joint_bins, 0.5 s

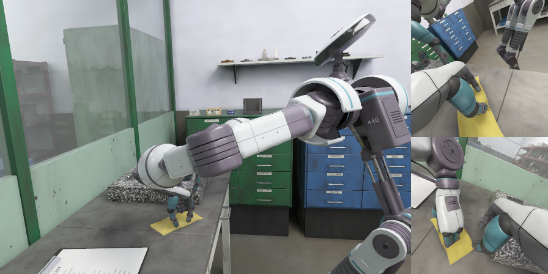R joints 96 -13 -89 91 -138 71 -107, 480 495 957, -12 17 -98, 79 62 1, 21, tips 22 29 153, 22 87 155, 9 54 92. L joints -39 81 43 100 121 -75 -93, 406 573 861, -10 -1 -99, -5 100 0, 21, tips 22 -29 153, 23 -85 155, 9 -54 93. Torso joints 472. Camera -532 1104 1401, 80 -56 -19, -58 -81 -4

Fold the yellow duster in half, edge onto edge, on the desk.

129 131 127 124 139 112 105 46 128 128 128 128 128 128 128 128 128 130 153 115 129 124 105 66 47 127 127 128 128 128 128 128 128 128 128
